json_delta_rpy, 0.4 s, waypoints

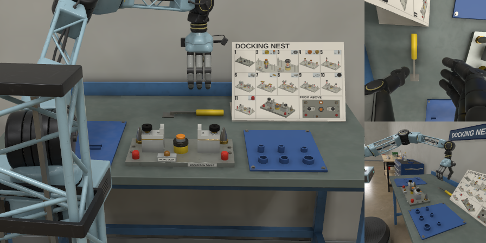R 825 -274 157, -3 -2 -100, -99 -10 3, 73, tips 0 -49 176, 30 47 178, 0 48 178, -30 48 178. Base. Camera -911 -462 750, 91 13 -40, 14 -99 -1

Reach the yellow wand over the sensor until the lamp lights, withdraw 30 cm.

{"arm": {"position": {"x": -18.0, "y": 6.4, "z": 11.2}, "rotation": {"roll": 0.0, "pitch": 0.6, "yaw": 0.0}, "grip": 0.49, "thumb": {"thumb_x": 0.0, "thumb_y": -1.1, "thumb_z": 0.0}, "index": {"index_x": 0.0, "index_y": 0.7, "index_z": 0.0}, "middle": {"middle_x": 0.0, "middle_y": 0.9, "middle_z": 0.0}, "ring": {"ring_x": 0.0, "ring_y": 0.9, "ring_z": 0.0}}, "base": {"forward": 0.1, "left": 0.0, "turn_left": 0.0}}
